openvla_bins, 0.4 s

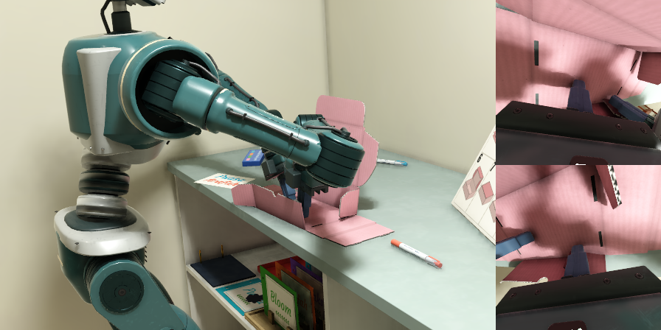R 127 107 1582, -4 89 45, 49 41 -77, 0. L 108 92 1694, 28 95 -14, 40 -25 -88, 0. Base. Camera 1338, -8 -96 -25

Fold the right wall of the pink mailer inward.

137 128 125 124 129 127 1 128 128 128 128 128 128 0 128 128 128
